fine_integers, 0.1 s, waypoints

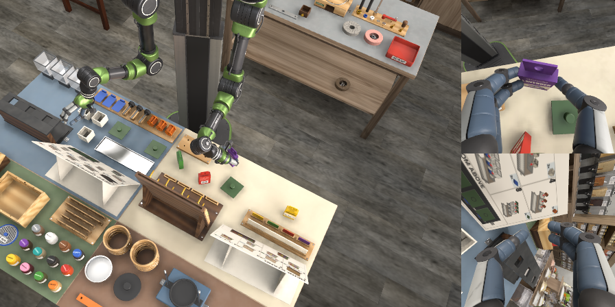R 443 -528 1057, 66 -55 -50, 38 -33 86, 32, tips 0 -25 145, 12 23 146, -12 24 147. L 465 219 916, -48 40 -78, 65 76 -1, 50, tips 0 34 145, 12 -35 147, -12 -31 146. Base. Camera 1404 145 2602, -49 4 -87, -6 99 8
44315,-52805,105661,19417,9037,5251,3157,0,-2508,14533,1151,2338,14610,-1152,2380,14680,46453,21866,91604,-8661,-23369,-2893,4975,0,3378,14505,1152,-3542,14657,-1151,-3072,14635,0,0,0

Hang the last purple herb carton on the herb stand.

44339,-52855,105627,19418,9039,5244,3176,0,-2498,14586,1152,2349,14605,-1152,2370,14685,49715,21633,93135,-6300,-26468,-310,3476,0,2371,14335,1152,-2372,14459,-1151,-2445,14529,3,-65,0
